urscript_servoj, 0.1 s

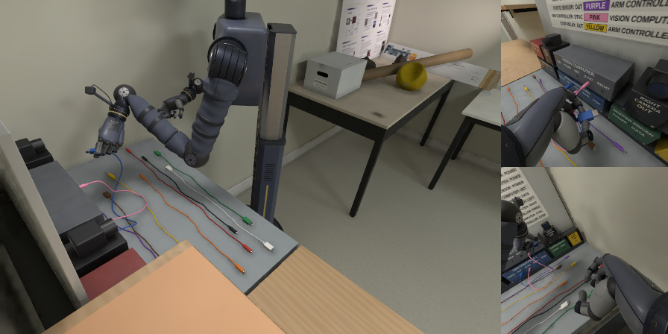R joints -34 7 4 132 62 -57 10, 319 -84 161, 0 87 -50, 100 1 0, 13, tips 17 27 107, 17 67 108, 6 43 74, -10 40 66, -21 39 59. L joints 15 1 -20 112 -46 -115 111, 504 251 195, 52 12 -85, 25 -97 1, 5, tips 18 -32 106, 18 -60 108, 6 -45 63, -10 -43 56, -22 -41 51. Torso joints 761. Base. Camera 58 1108 786, -7 -80 -59, -100 4 6
servoj([-0.5854, 0.1229, 0.0720, 2.3077, 1.0883, -0.9874, 0.1725]) # right
rq_move(219) # right
set_thumb([0.017, 0.027, 0.107]) # right
set_index([0.017, 0.067, 0.108]) # right
set_middle([0.006, 0.043, 0.074]) # right
set_ring([-0.010, 0.040, 0.066]) # right
set_little([-0.021, 0.039, 0.059]) # right
servoj([0.2650, 0.0234, -0.3492, 1.9585, -0.7997, -2.0092, 1.9292]) # left
rq_move(242) # left
set_thumb([0.018, -0.032, 0.106]) # left
set_index([0.018, -0.060, 0.108]) # left
set_middle([0.006, -0.045, 0.063]) # left
set_ring([-0.010, -0.043, 0.056]) # left
set_little([-0.022, -0.041, 0.051]) # left
set_torso([0.761])
set_base([0.000, 0.000, 0.0000])

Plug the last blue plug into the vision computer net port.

servoj([-0.5851, 0.1222, 0.0708, 2.3070, 1.0864, -0.9869, 0.1721]) # right
set_index([0.018, 0.068, 0.108]) # right
set_middle([0.006, 0.044, 0.074]) # right
servoj([0.2326, -0.0361, -0.2592, 1.9777, -0.9104, -2.0110, 1.8932]) # left
rq_move(255) # left
set_thumb([0.018, -0.037, 0.103]) # left
set_index([0.019, -0.053, 0.104]) # left
set_little([-0.021, -0.042, 0.052]) # left
set_base([0.000, 0.000, 0.0002])
